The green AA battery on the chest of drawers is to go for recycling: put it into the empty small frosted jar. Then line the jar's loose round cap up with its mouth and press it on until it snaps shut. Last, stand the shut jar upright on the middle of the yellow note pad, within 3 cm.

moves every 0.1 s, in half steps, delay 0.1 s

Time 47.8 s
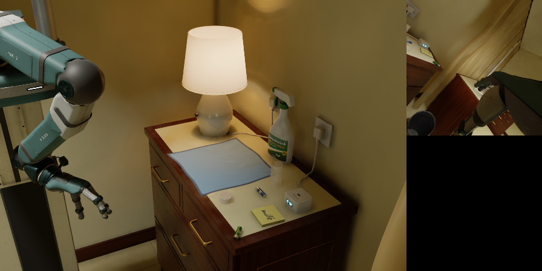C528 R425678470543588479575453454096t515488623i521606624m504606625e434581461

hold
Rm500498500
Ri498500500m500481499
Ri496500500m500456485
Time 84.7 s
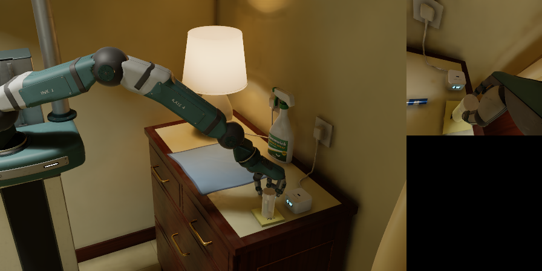C528 R547684502504599516597500476023t514520624i515571625m507545563e441586499

Rt500497500i501503500
Rt500495500i500505500
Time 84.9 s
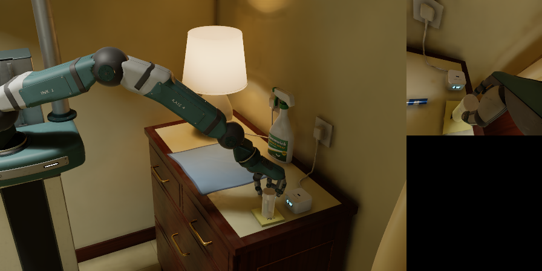C528 R547684502504599516597500476026t514518624i516573625m507545563e441586499

Rt501490500i500511500m500499505
Rt500493500i499509500m500499506
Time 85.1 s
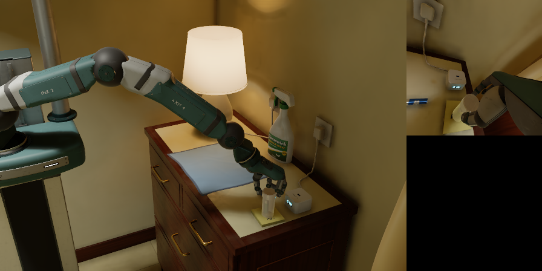C528 R547684502504599516597500476034t515513624i516580626m507544565e441586499

Rt500496500i499505500m500500506
Rm500500506
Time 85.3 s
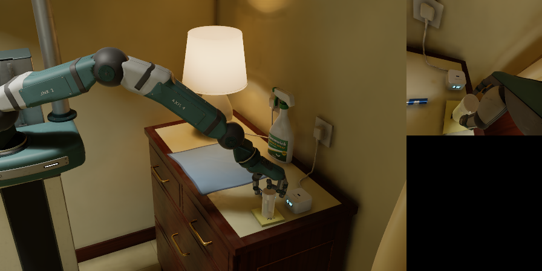C528 R547684502504599516597500476037t514511624i515582626m507544568e441586499

Rt501501500m500500505
R500496500t501497500i500503500m500499504
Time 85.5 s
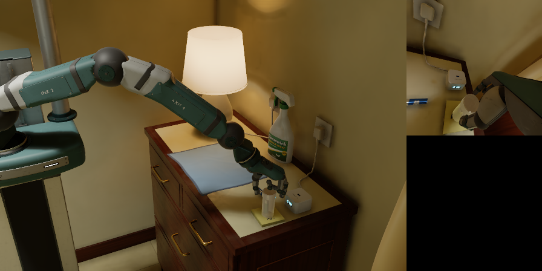C528 R547684502504599516597500476037t515511624i515582626m507544572e441586499

R498484500
R498472500t500497500
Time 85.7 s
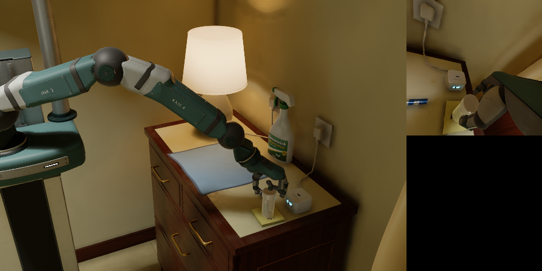C528 R547683502504599516597500476040t515509624i515584626m507543574e441585499

R496458499
R490448500
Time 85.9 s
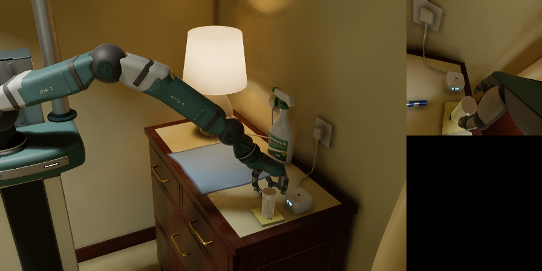C528 R547679502504599516597500476041t515508624i515585626m507543574e440582499

R470446499
R449450500
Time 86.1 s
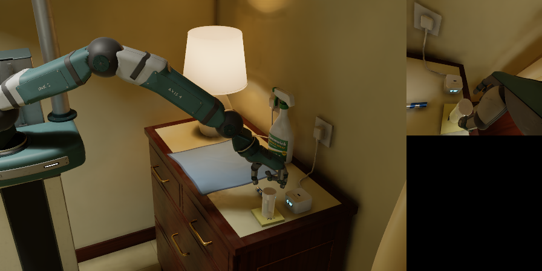C528 R542672502504599516597500476041t515508624i515585626m507543574e437576499

R441458501
R439466500
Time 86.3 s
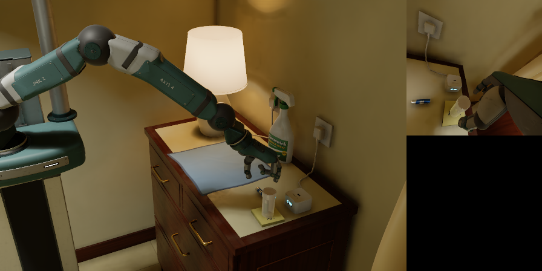C528 R536667502504599516597500476041t515508624i515585626m507543574e432569499

R445472499
R451476500
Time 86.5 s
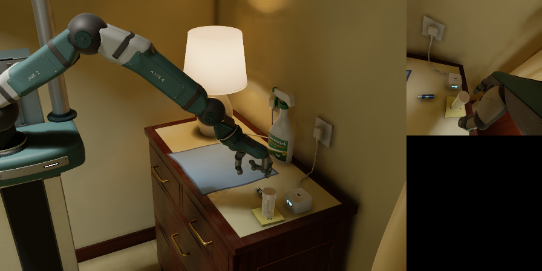C528 R531665502504599516597499476041t515508624i515585626m507543574e428563499

R458480499
R467484501
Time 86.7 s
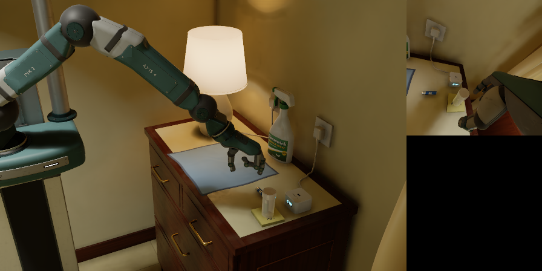C528 R527663502504599516597499476041t515508624i515585626m507543574e425559499

R482492501
R494498501
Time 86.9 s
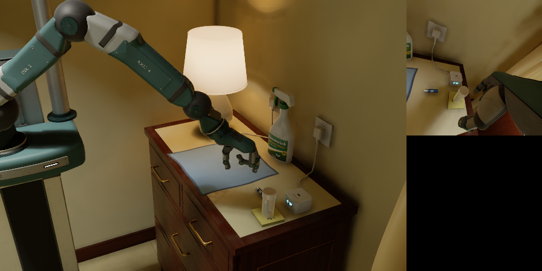C528 R524662502504599516597500476041t515508624i515585626m507543574e423557499

hold
hold
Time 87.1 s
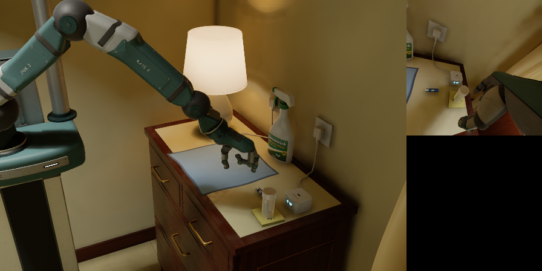C528 R524662502504599516597500476041t515508624i515585626m507543574e423557499

hold
hold
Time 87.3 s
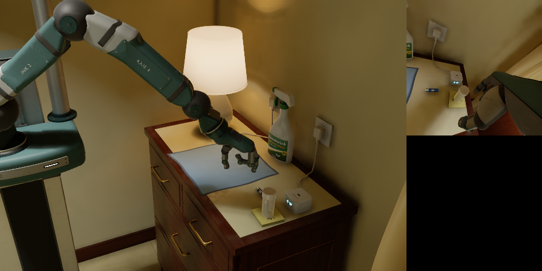C528 R524662502504599516597500476041t515508624i515585626m507543574e423557499

hold
hold
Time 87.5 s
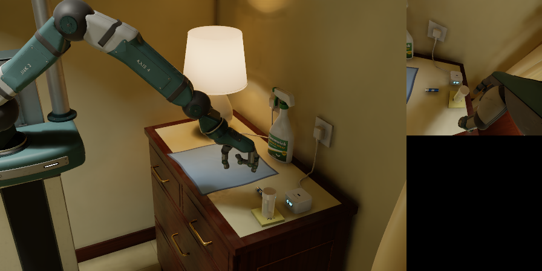C528 R524662502504599516597500476041t515508624i515585626m507543574e423557499

hold
hold
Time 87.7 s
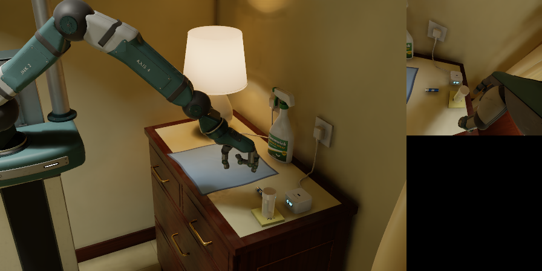C528 R524662502504599516597500476041t515508624i515585626m507543574e423557499

hold
hold
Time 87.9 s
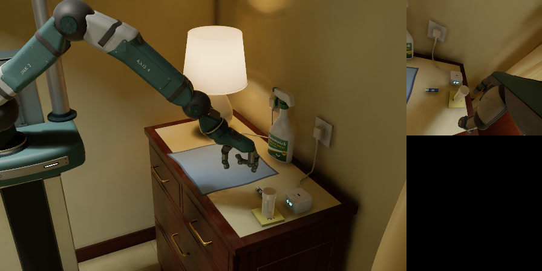C528 R524662502504599516597500476041t515508624i515585626m507543574e423557499

done
